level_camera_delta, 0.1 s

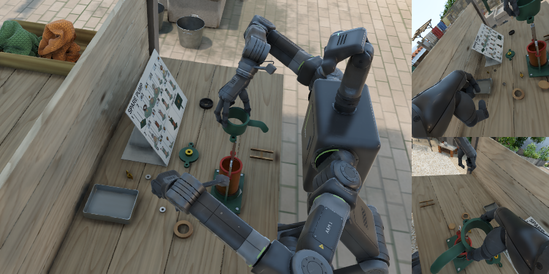R 148 875 960, 18 95 -24, -87 5 -48, 75, tips 16 2 126, 23 93 127, 5 90 125, -10 43 56, -22 42 51. L -37 899 648, -4 100 8, 40 9 -91, 10, tips 18 -29 106, 18 -65 108, 6 -44 74, -10 -40 66, -21 -39 59. Base. Camera 2000, 4 71 70, 100 -6 0

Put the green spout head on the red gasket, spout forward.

R498504475499509499486t502532498i498491501m501478497r500500500l501499501 L500500499500500500501t500500501i500500500m500500500r500500500l500500501
